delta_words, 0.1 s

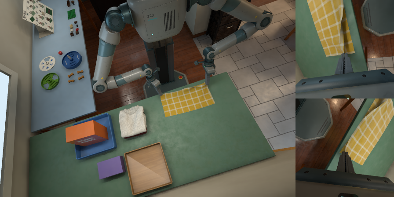R -90 1207 533, 28 90 -34, 58 -44 -68, 1. L 280 1191 594, 5 91 -40, -12 41 91, 2. Base. Camera 1244, -15 91 38, 99 16 0

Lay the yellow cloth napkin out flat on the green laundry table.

R left 2 down 1 tipnear 2 tipright 2 close 1 L down 4 away 2 tipnear 3 cw 1 tipright 1 open 2 B500500500
